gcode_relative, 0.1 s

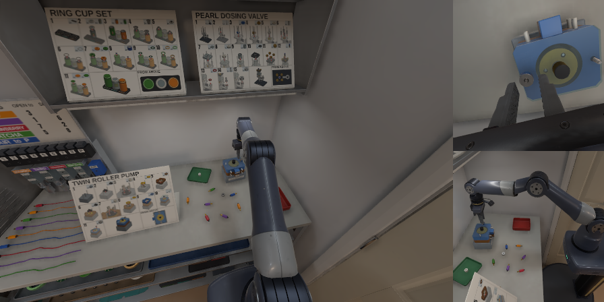R 713 -103 163, -1 0 -100, -12 99 0, 29. Base. Camera 27 135 774, 77 -16 -62, -20 -98 0

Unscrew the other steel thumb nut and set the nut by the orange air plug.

G91 G1 X0.1 Y-0.4 Z-0.2 A0.0 B-0.1 C-0.2 S29.4
